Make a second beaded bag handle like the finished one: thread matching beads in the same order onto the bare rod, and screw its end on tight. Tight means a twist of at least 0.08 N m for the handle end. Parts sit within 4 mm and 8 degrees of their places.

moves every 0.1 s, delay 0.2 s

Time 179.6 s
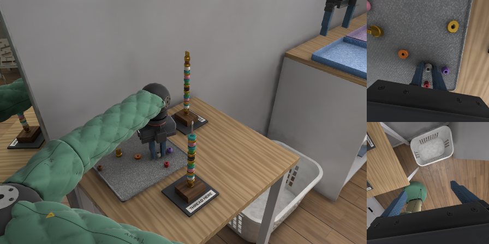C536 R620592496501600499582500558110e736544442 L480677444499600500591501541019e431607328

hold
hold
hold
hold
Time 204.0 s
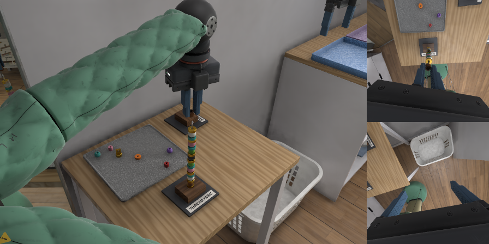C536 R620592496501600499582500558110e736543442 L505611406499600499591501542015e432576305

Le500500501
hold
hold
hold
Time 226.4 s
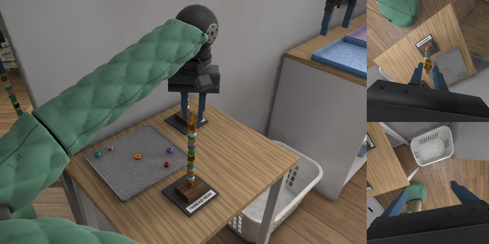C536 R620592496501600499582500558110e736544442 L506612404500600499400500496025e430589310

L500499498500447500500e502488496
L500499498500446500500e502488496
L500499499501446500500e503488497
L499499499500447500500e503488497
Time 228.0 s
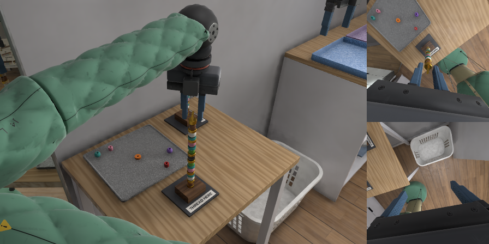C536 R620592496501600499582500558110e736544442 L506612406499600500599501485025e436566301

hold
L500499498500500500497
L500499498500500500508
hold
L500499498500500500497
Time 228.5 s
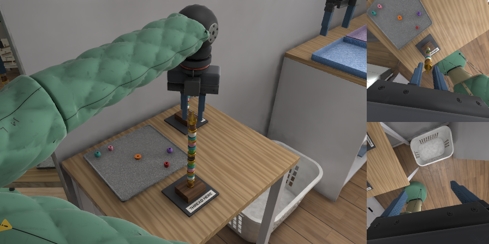C536 R620592496501600499582500558110e736543442 L506612406499600500599501486025e436565301

hold
hold
L500499499500500499497
hold
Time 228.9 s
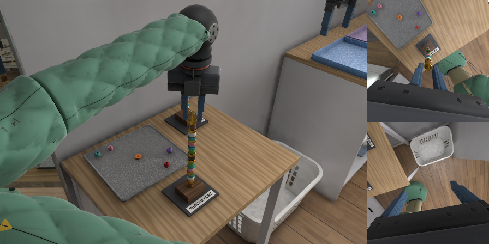C536 R620592496501600499582500558110e736543442 L506612406499600500599501486019e436565301

L500499499500500500497
hold
L500499498500500500497
hold
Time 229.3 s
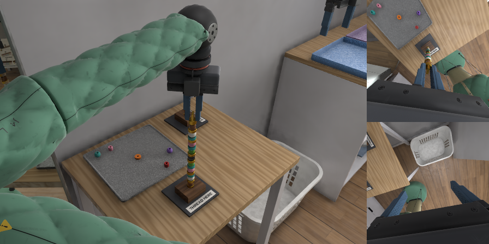C536 R620592496501600499582500558110e736543442 L506612406499600500599501486013e436566301

L499499498501500500497
hold
L500498499500500500497
hold
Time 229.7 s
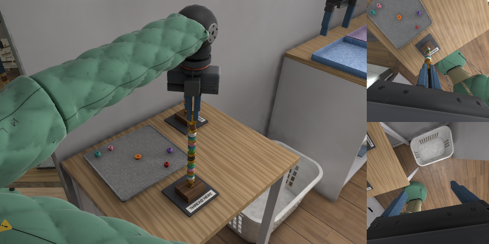C536 R620592496501600499582500558110e736543442 L506612406499600500599501486005e435566300

hold
L500499498
hold
L500498498500500500508
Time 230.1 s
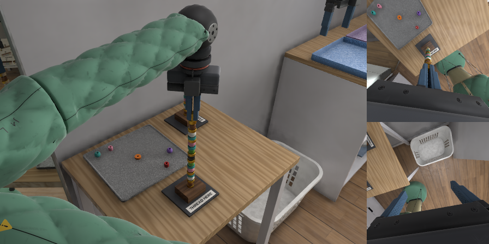C536 R620592496501600499582500558110e736543442 L506612406499600500599501486004e435566301

hold
hold
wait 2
L500499498500508500500
L499499498500518500500
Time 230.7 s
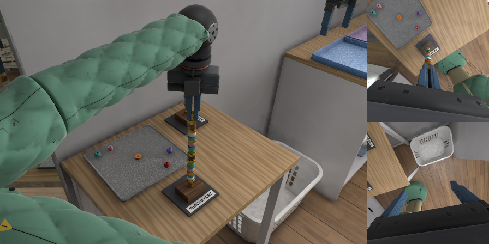C536 R620592496501600499582500558110e736543442 L506612406499600500599501486004e435566301

L499499498500530500500e496510506
L500499499500541500500e496512507
L500499499500546500500e496514508
L500499499500546500500e495516509
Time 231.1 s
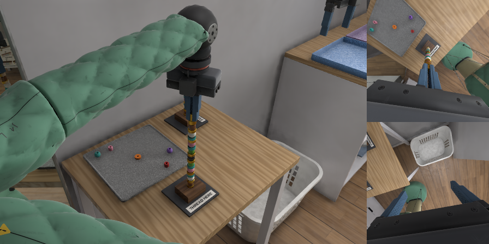C536 R620592496501600499582500558110e736543442 L506612406500600500584501446004e434569302

L500499498500547500500e495516509
L500499498500547500500e496515508
L500499498500547500500e496515508
L500499499500548500500e496515509
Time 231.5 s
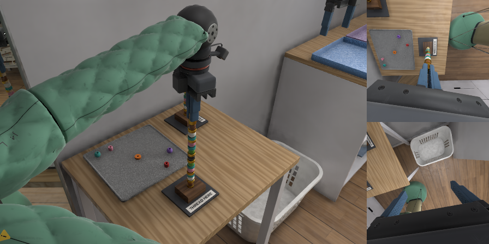C536 R620592496501600499582500558110e736544442 L506612405500600501530501405004e432575304

L500499499500547500500e496514508
L500499498500546500500e497515508
L500499498500547500500e497515508
L500499499500546500500e497515508
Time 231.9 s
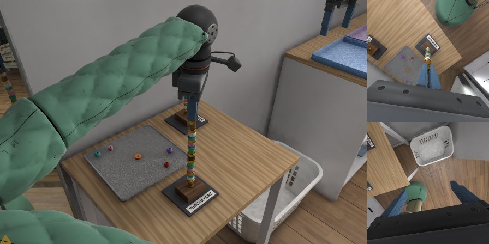C536 R620592496501600499582500558110e736544442 L506612405500600500460500408004e431581307

L500499499500547500500e497515508
L500499499500547500500e497515508
L500499499500547500500e497514508
L500499498500545500500e497514508
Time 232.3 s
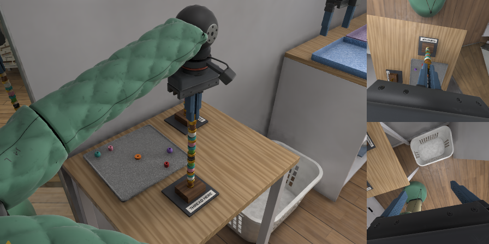C536 R620592496500600499582500558110e736544442 L506613405500600500407500464004e430586309

L500499498500537500500e498512507
L500499499500526500500e499509506
L500499499500514500500
hold
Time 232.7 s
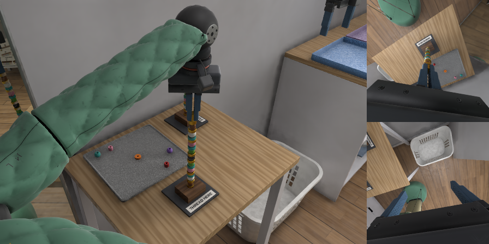C536 R620592496501600499582500558110e736544442 L505613404500600500400500510004e429590311

hold
L500499498500500500521
hold
hold
hold
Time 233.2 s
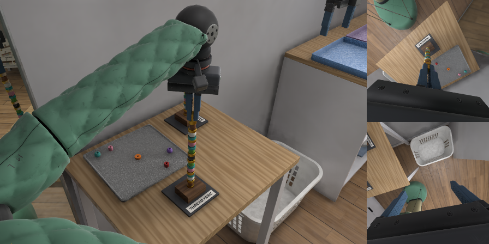C536 R620592496501600499582500558110e736543442 L506613404500600499401500514004e429591311

L500499499500498500500
L500499499500492500500
L500498498500483500500
L500498498500467500500e501493497
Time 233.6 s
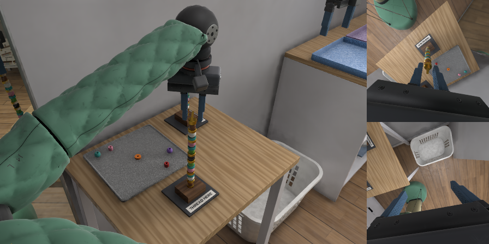C536 R620592496501600499582500558110e736543442 L506613405500600499401500512025e429590311

L499499498501454500500e502489495
L499499498501447500500e502488495
L500498499500446500500e502488497
L500499499500447500500e503488497
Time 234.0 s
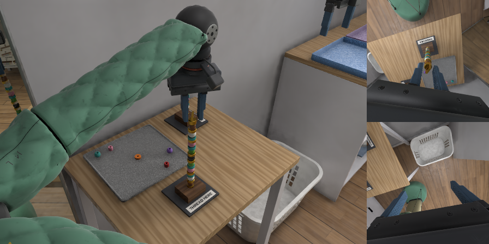C536 R620592496500600499582500558110e736543442 L506613404501600500409500458025e430585308

L500499499500447500500e503488497
L500498498500447500500e503488497
L500498498500445500500e503487497
L500499498500446500500e503487497
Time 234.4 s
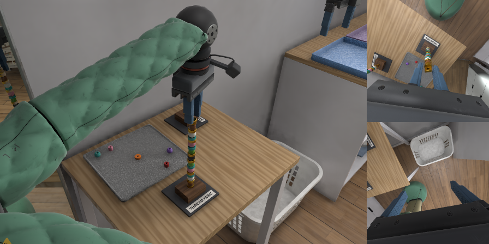C536 R620592496501600499582500558110e736544442 L506612405500600500477500403025e431579306

L499498499500446500500e504487497
L499499499500446500500e504487497
L500499498500445500500e504487498
L501498498500446501500e505486498
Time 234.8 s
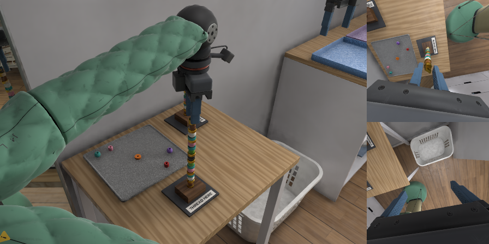C536 R620592496501600499582500558110e736544442 L506613406500600500555500416025e433573303

L500499498500448501500e505487498
L500499499501459500500e504491499
L500498499501474500500e502494500
L499499498500487500500
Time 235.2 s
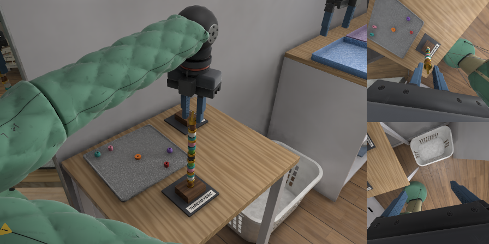C536 R620592496500600499582500558110e736544442 L506612406499600500595501470025e435567301

hold
hold
hold
L500499499500500500497
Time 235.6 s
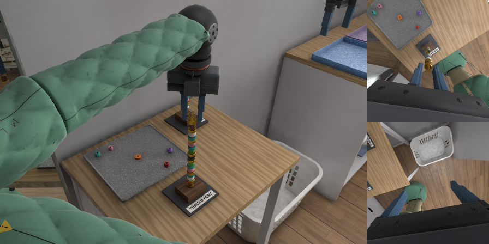C536 R620592496501600499582500558110e736544442 L506613406499600500599501486025e435566301

L500499499500500500496
L500499498500500500508
L500499498500500500497
hold
hold
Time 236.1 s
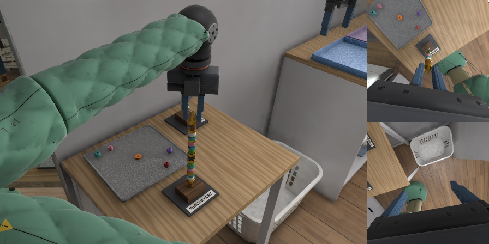C536 R620592496501600499582500558110e736544442 L506613406499600500599501486021e436566301

L500499499500500500497
hold
L500499498501500500497
hold
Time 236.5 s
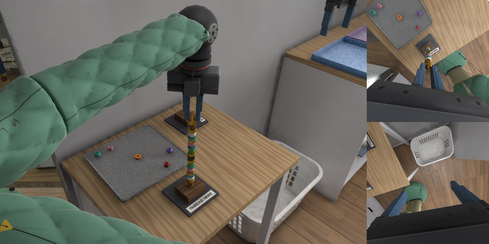C536 R620592496501600499582500558110e736544442 L506613406499600500599501486015e436566301

L500498498500500500497
hold
L500499499500500500497
hold
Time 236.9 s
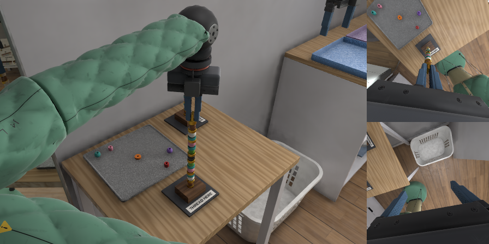C536 R620592496501600499582500558110e736544442 L506612406499600500599501486008e436566301

hold
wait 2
L500499498500500500496
hold
hold
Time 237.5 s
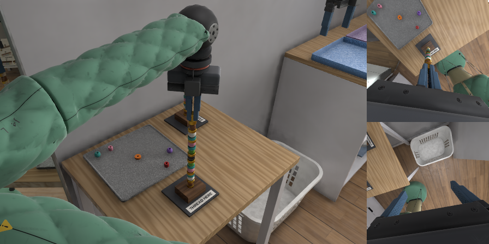C536 R620592496501600499582500558110e736544442 L506612406499600500599501486004e436566301

L500499499500508500508
L500500499500518500500
L499500498500531499500e496511506
L499500498500541499500e495513506
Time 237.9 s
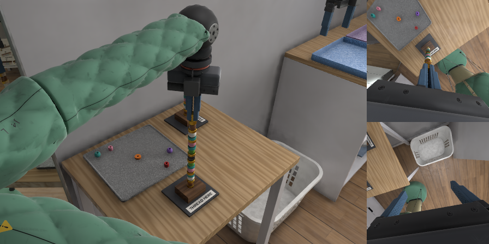C536 R620592496501600499582500558110e736544442 L506612406499600500597501474004e435567302

L500500498500546500500e495515508
L500500499500548500500e496516509
L500499499500548500500e496516508
L500499499500548500500e495516508
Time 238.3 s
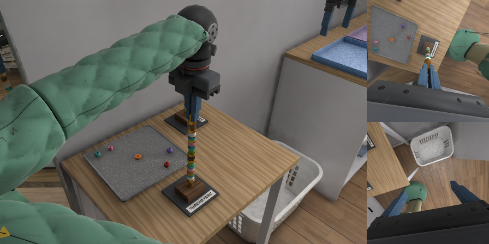C536 R620592496500600499582500558110e736544442 L506612406500600500554500416004e433572303

L500499498500547500500e495515508
L500499498501546500500e496515508
L500500498501547500500e496515508
L500500499500547500500e497515508
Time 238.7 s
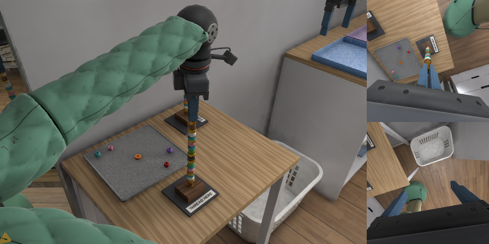C536 R620592496501600499582500558110e736544442 L506612405500600501495501400004e432578305

L500500499500546500500e497515509
L500499499500547500500e497516509
L500499499500547500500e497514508
L500499498500547500500e498515508
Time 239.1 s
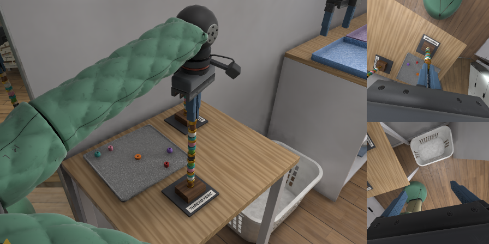C536 R620592496501600499582500558110e736543442 L506612405500600500425500434004e430583308

L500499498500547500500e498515508
L500499498500545500500e498515508
L500499499500537500500e498512508
L500499499500527500500e499509507
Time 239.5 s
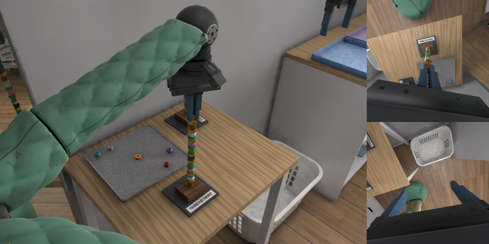C536 R620592496500600499582500558110e736544442 L506612404501600500401500488004e430589310

L500499499500515500500e499506504
hold
hold
hold
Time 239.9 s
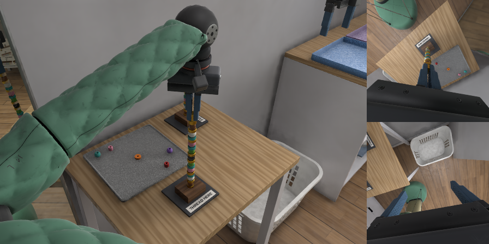C536 R620592496501600499582500558110e736544442 L506612405500600500401500514004e429591311

L500499498500500500521
hold
hold
hold
L500499499500498500500
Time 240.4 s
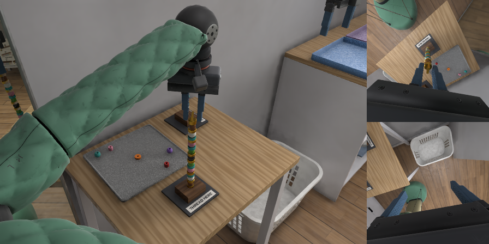C536 R620592496501600499582500558110e736544442 L506613404500600499401500514025e429591311

L500499499500492500500
L500499498500483500500
L499499498500467500500e501493497
L499499498500454500500e502489496
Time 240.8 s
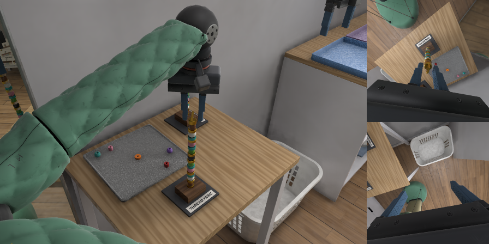C536 R620592496501600499582500558110e736544442 L506613404501600499400501495025e429590311

L500498498500447500500e502487496
L500498499501446500500e502488497
L500498499501446500500e503488496
L500500498500446500500e503488496
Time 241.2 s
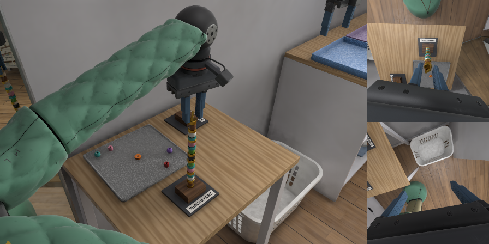C536 R620592496501600499582500558110e736543442 L506613405501600500433501426025e430584308

L499499498500446500500e503487497
L500498499500445500500e503486497
L500499498500445500500e504487498
L500499498500446500500e504488498
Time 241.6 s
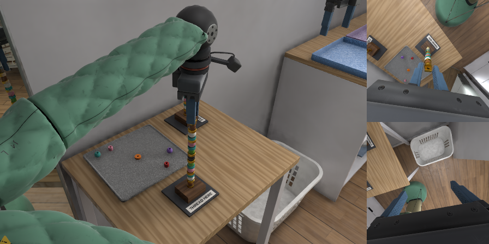C536 R620592496501600499582500558110e736543442 L506613405500600501498501400025e432577305

L500498499500447500500e504487498
L499499499500447500500e505487498
L500498499500446500500e505487498
L500498498500449500500e505487498
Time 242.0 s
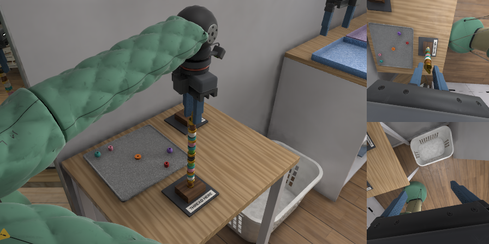C536 R620592496501600499582500558110e736543442 L506613406500600500578500437025e434571303

L500499498500460500500
L500499498500474500500
L500499499500487500500
hold
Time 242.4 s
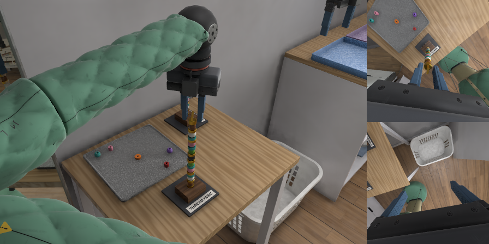C536 R620592496500600499582500558110e736544442 L506613406500600500598500483025e435566301

hold
hold
L500498498501500500497
L500498498501500500496
L500499498500500500508
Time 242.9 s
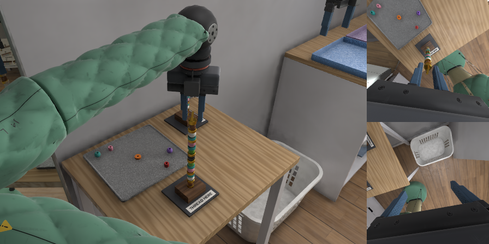C536 R620592496501600499582500558110e736544442 L506613406499600500599501486025e435566301

L499499499500500500497
L499499499
hold
L500499498500500500497
